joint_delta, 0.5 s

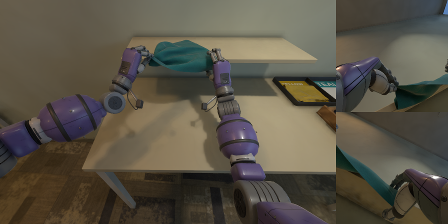R joints 57 3 1 69 -20 27 27, 732 -173 1020, 98 17 -7, 7 1 100, 60, tips 15 9 124, 24 85 125, 7 85 125, -10 40 66. L joints 85 40 -74 89 -84 -39 145, 684 73 1068, 88 -43 -17, -15 8 -99, 0, tips 14 -42 124, 25 -49 125, 6 -48 125, -10 -43 55. Torso joints 412. Base. Head 0 46. Camera 174 0 1294, 70 0 -72, 0 -100 0

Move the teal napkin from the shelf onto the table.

R484510490552501463514490t500506500i500494500m500494500r500500500 Lt502487495i497506498m499506497r500501501
